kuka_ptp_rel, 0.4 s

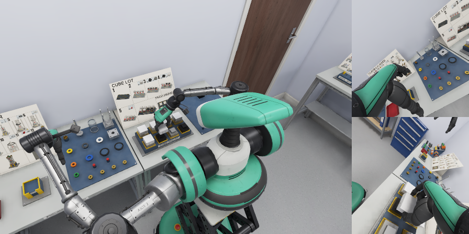R joints 95 27 -88 101 100 -56 -21, 429 84 138, 1 -1 -100, -2 100 -1, 28, tips 15 17 124, 15 76 125, 7 45 62, -10 42 56, -22 41 51. L joints 68 115 -41 96 112 -73 -11, 369 566 332, -1 0 -100, -100 1 1, 96, tips 15 12 123, 21 -106 124, 4 -106 125, -13 -107 122, -28 -104 102. Torso joints 230. Base. Camera -225 442 1017, 57 -39 -72, -51 -86 6

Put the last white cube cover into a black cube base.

R: PTP_REL {A1 -2.34, A2 -0.85, A3 -1.09, A4 -1.07, A5 -1.70, A6 1.50, A7 -0.97}
R: GRIP(13.4)
L: PTP_REL {A1 0.04, A2 0.01, A3 -0.10, A4 -0.08, A5 0.05, A6 0.02, A7 -0.11}
